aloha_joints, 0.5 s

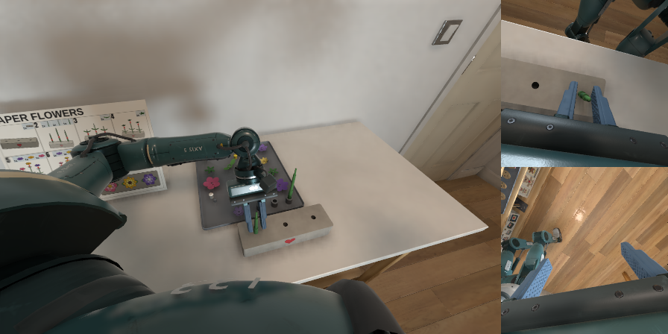R joints 121 1 82 107 58 87 70, 230 -542 1149, 0 0 -100, 0 -100 0, 110. L joints 56 48 -68 111 -83 89 -80, 333 131 916, -37 -32 -87, -65 76 0, 23. Torso joints 425. Base. Head 26 44. Camera 103 36 1356, 65 31 -70, 44 -90 0
[0.982, 0.830, -1.186, 1.946, -1.446, 1.553, -1.392, 0.21, 2.110, 0.014, 1.434, 1.876, 1.021, 1.522, 1.227, 1.00, 0.425, 0.000, 0.000, 0.000, 0.453, 0.770]

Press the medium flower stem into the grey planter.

[1.010, 0.817, -1.170, 1.962, -1.422, 1.568, -1.338, 0.29, 2.109, 0.015, 1.434, 1.875, 1.021, 1.521, 1.227, 1.00, 0.425, 0.000, 0.000, 0.000, 0.451, 0.769]
